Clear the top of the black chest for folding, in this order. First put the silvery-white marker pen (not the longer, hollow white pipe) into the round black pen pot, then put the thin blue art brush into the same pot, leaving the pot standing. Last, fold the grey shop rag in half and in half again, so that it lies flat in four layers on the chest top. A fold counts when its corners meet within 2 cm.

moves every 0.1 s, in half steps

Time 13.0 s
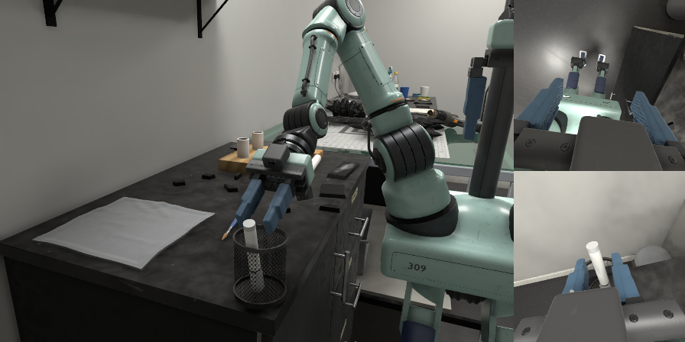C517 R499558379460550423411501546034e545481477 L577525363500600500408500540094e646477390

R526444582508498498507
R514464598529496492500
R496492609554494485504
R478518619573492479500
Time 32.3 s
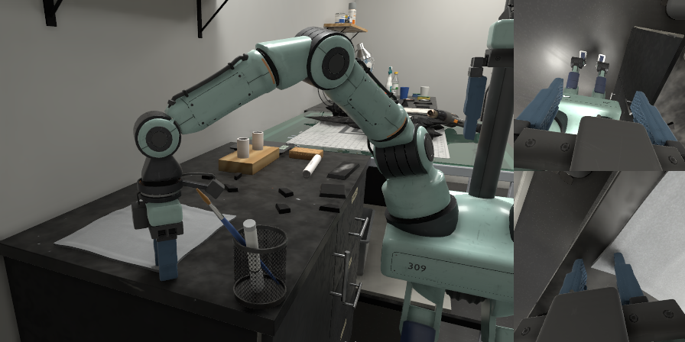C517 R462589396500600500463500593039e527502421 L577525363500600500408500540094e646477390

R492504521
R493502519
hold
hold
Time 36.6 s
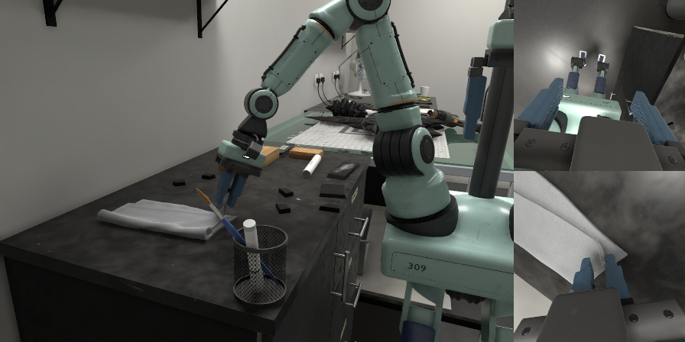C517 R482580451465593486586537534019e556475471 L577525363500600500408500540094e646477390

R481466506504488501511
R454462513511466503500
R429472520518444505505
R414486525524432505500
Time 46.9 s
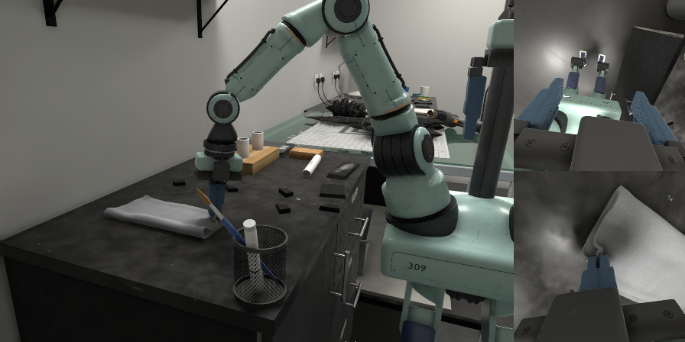C517 R476584447490599497404489476004e542480455 L577525363500600500408500540094e646477390

R396450472494548502500
R382458488494556500500e443546431
R376470511494562500500e430558431
R376478525492566500500e422570439
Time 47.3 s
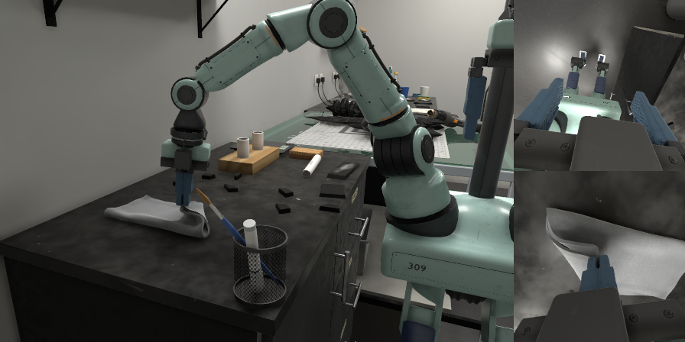C517 R458577446489599497401490505004e534485447 L577525363500600500408500540094e646477390

R379486541492568502500
R383494555490572503500
R391502571490578503500
R401508583488584503500
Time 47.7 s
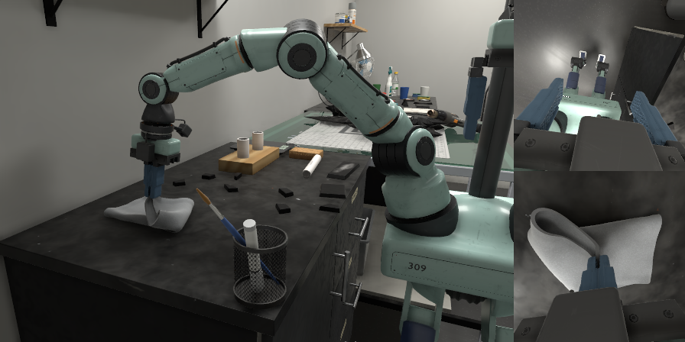C517 R441576454488599497410490542004e521498441 L577525363500600500408500540094e646477390

R418516590488588503500
R435524592488590503500
R457530589488588503500
R476532582488584503500
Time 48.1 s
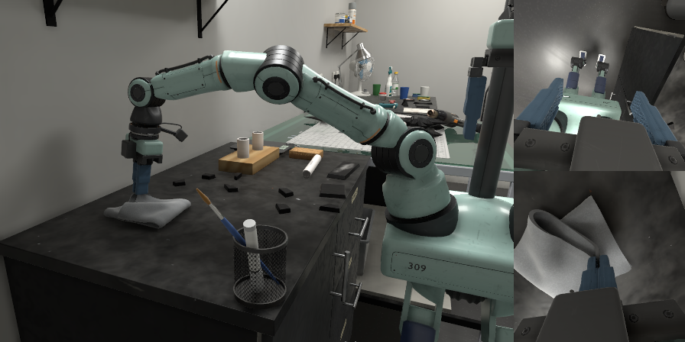C517 R431580468485599498439493579003e511510446 L577525363500600500408500540094e646477390

R490530567488574503500
R499526554490560501500
R500518537494540500500
R499510527496522501517
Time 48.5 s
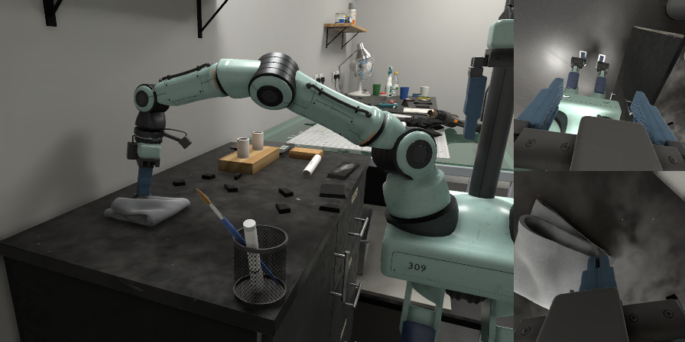C517 R431583476484599498465497594003e509513449 L577525363500600500408500540094e646477390

R497500518498510501500
R496494514
R496488509
R496486509
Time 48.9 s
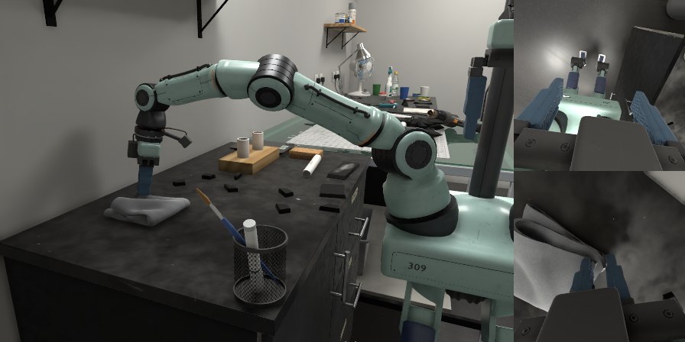C517 R430583478483599497468497595020e508514451 L577525363500600500408500540094e646477390

R495496518
R490508532
R485514548
R479508556
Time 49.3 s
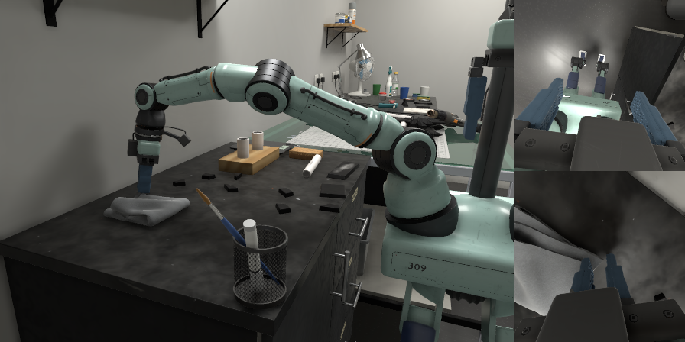C517 R429583483484599498468497595020e507516454 L577525363500600500408500540094e646477390

R481484551
R488460537
R493458519
R498470509
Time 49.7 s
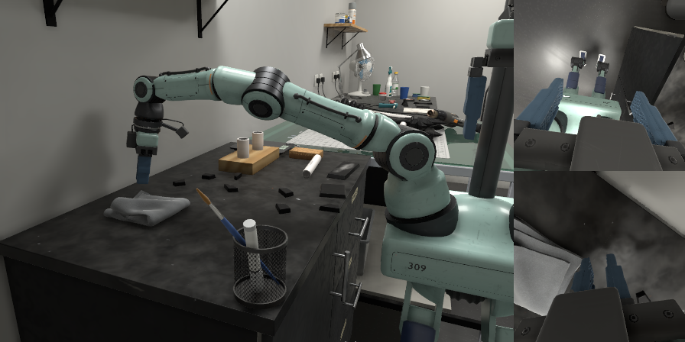C517 R427578488483599497468497595020e505520460 L577525363500600500408500540094e646477390

hold
hold
hold
hold
R503494482499500498511
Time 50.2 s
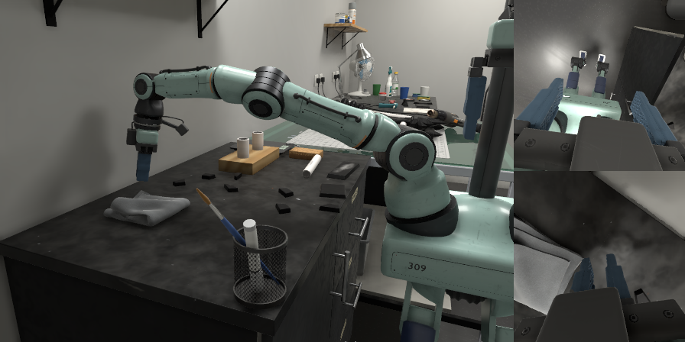C517 R427577488483599497468497595020e506520461 L577525363500600500408500540094e646477390

R508490464501500496517
R516490446500500492500
R519492436499500490500
R520498438499500490500
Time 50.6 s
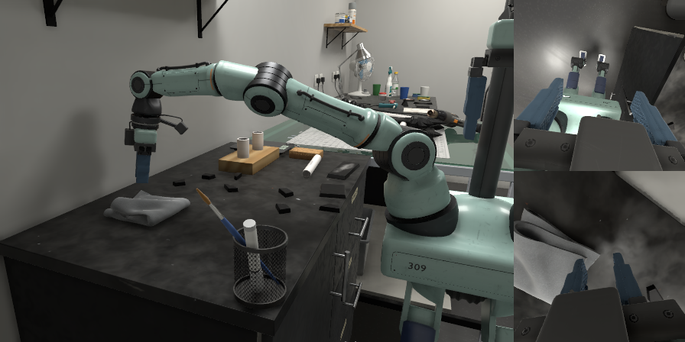C517 R429576481487599497468499595037e506518457 L577525363500600500408500540094e646477390

R516502446498500492500
R510504462498500494500
hold
hold
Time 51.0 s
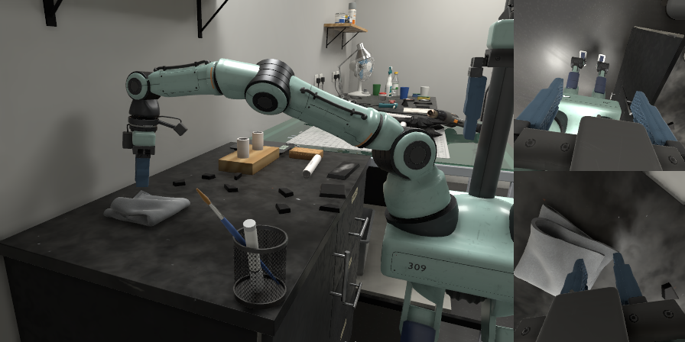C517 R430577475490599496468500595037e507516453 L577525363500600500408500540094e646477390

R501500498
hold
hold
R500516500e497510490
R498532499e495514489
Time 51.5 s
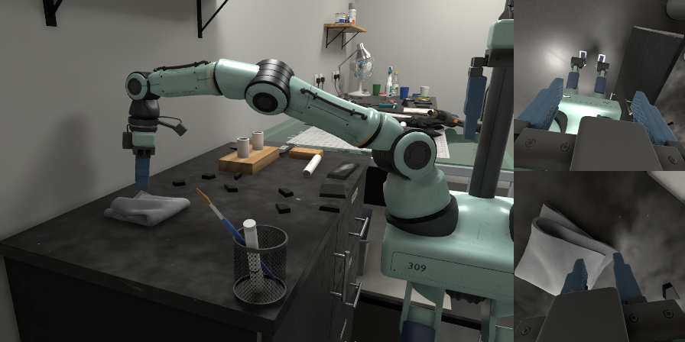C517 R430577475490599496468500595037e507516453 L577525363500600500408500540094e646477390

R498544499
R499540498
R502530493
R504516486500500500462
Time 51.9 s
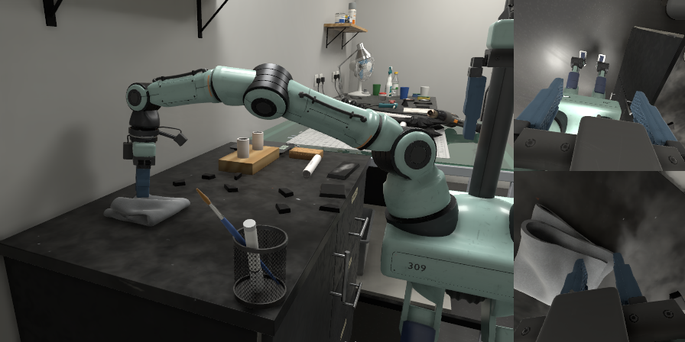C517 R430583474490599496468500595037e506519452 L577525363500600500408500540094e646477390

R507506481
R507500479
hold
hold
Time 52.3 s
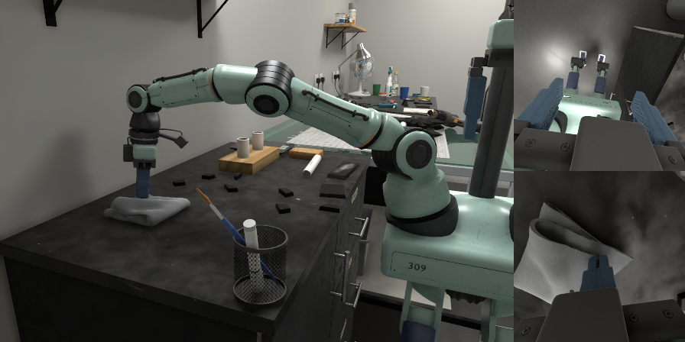C517 R431583472490599496468500595002e507517449 L577525363500600500408500540094e646477390

hold
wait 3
R499482504
R499468513
R496466528
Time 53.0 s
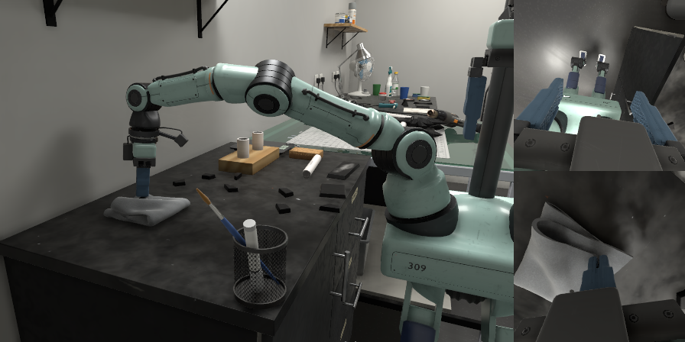C517 R431582472490599497468500595002e507517450 L577525363500600500408500540094e646477390

R495478539
R493500540
R495518533
R495520524
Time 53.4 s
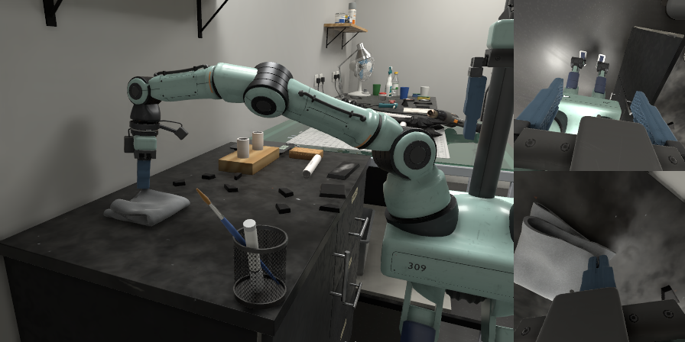C517 R430580478490599496468500595002e506518454 L577525363500600500408500540094e646477390

R497512518500500500518
R496502514
R495496512
R496490509
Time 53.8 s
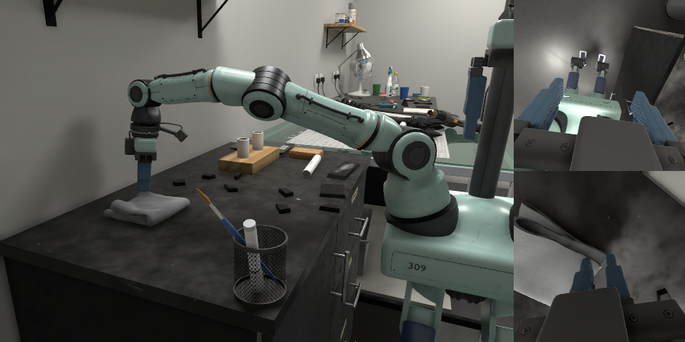C517 R430581480490599496468500595020e505520456 L577525363500600500408500540094e646477390

R497484505
R501472502
R500464500
R500470500
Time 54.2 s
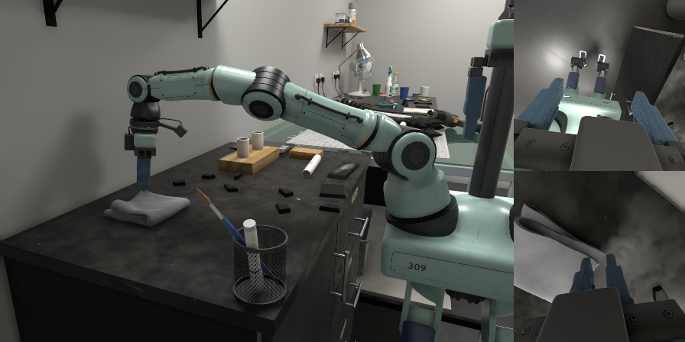C517 R429578481490599496468500595020e505520457 L577525363500600500408500540094e646477390

R500480500
hold
hold
hold
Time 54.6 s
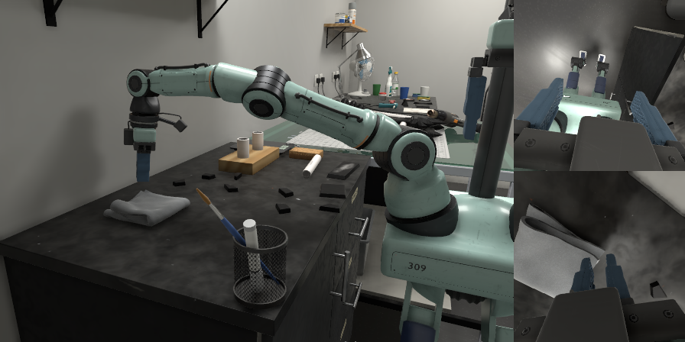C517 R429575481490599496468500595020e506520458 L577525363500600500408500540094e646477390

hold
R504478499
R510452497500500500515
R527426492
R548412486501500502540
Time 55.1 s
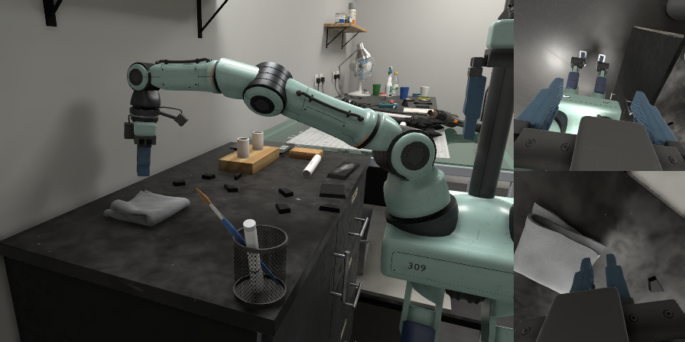C517 R430570480490599497468500595020e507517458 L577525363500600500408500540094e646477390

R575414478
R596418472500500500540e589374447
R610426470500500500540e605372459
R615432471499500498540
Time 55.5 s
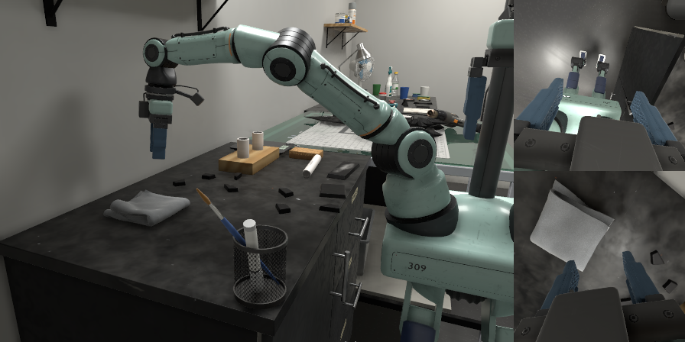C517 R443557477489599497468499595061e518499450 L577525363500600500408500540094e646477390

R602444477499500498533
R582458483
R553476489
hold
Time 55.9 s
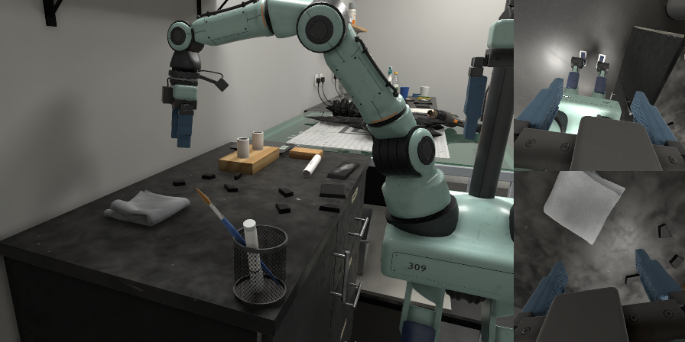C517 R456550473490599497468500595094e533485451 L577525363500600500408500540094e646477390

R512496497
hold
hold
hold
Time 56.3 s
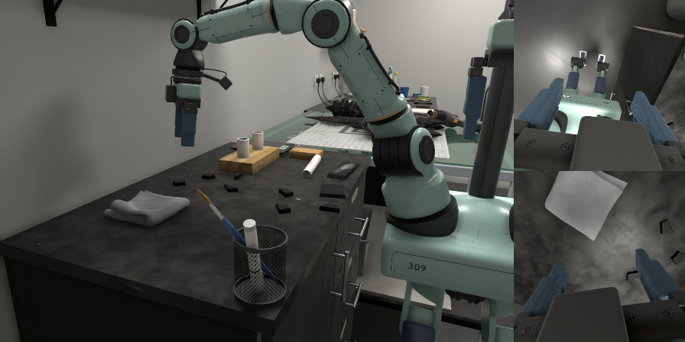C517 R458549473490599497468500595094e535484452 L577525363500600500408500540094e646477390

hold
hold
hold
hold
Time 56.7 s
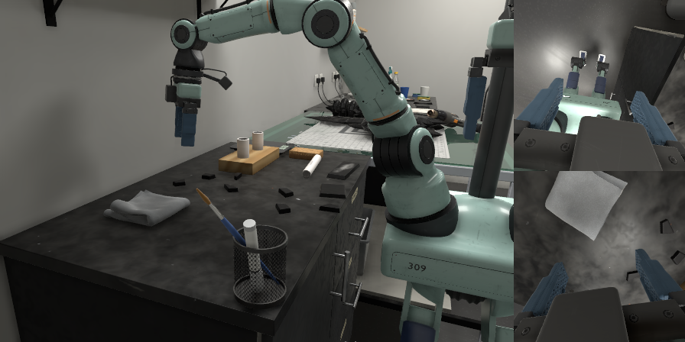C517 R458549473490599497468500595094e535484452 L577525363500600500408500540094e646477390

hold
hold
hold
hold
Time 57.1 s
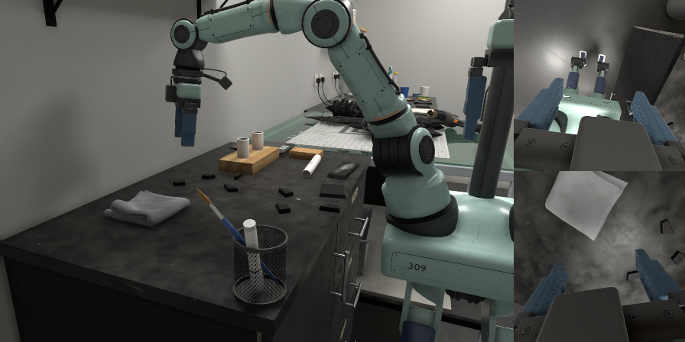C517 R458549473490599497468500595094e535484452 L577525363500600500408500540094e646477390

done
